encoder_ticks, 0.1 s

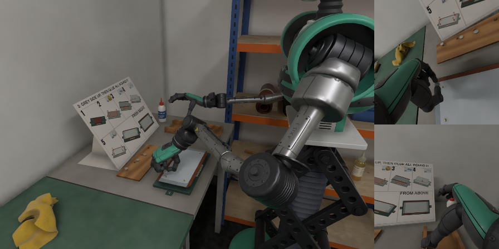R joints -5 31 -9 100 -37 -9 102, 551 -261 124, 71 40 -58, 71 -41 57, 96, tips 15 -23 117, 21 97 124, 4 111 124, -13 106 120, -28 114 95. L joints 26 38 -52 108 7 -77 70, 463 151 47, 1 0 -100, -97 -26 -1, 2, tips 17 -33 107, 18 -57 108, 7 -44 65, -10 -42 58, -22 -41 52. Torso joints 347. Base. Camera 178 829 579, 26 -87 -43, -96 -28 -1
1992,2396,1944,3180,1621,1944,3212,96,15,-23,117,21,97,124,4,111,124,-13,106,120,-28,114,95,2345,2484,1451,3274,2130,1170,2846,2,17,-33,107,18,-57,108,7,-44,65,-10,-42,58,-22,-41,52,347,0,0,2048

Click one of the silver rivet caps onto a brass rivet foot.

1992,2397,1944,3180,1622,1944,3213,96,15,-23,117,21,97,124,4,110,124,-13,106,120,-28,114,95,2344,2480,1449,3267,2127,1175,2846,0,17,-35,105,19,-54,107,7,-44,67,-10,-41,60,-22,-41,53,347,0,0,2048
